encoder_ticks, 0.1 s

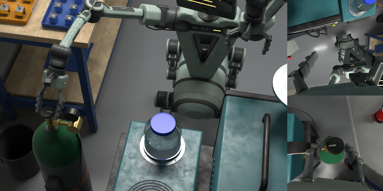R joints -46 127 54 58 -79 68 16, 718 -548 1033, 58 -17 -80, -27 -96 0, 69. L joints 164 15 -139 60 -24 115 -152, 455 158 1234, 0 0 -100, 0 -100 0, 116. Torso joints 235. Camera 1672 39 2500, -59 -13 -79, -19 98 -2
1522,3492,2665,2707,1144,2822,2230,69,3915,2216,469,2731,1778,3358,318,116,235

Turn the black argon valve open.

1531,3519,2633,2713,1112,2833,2345,69,3915,2217,468,2732,1778,3358,318,116,235
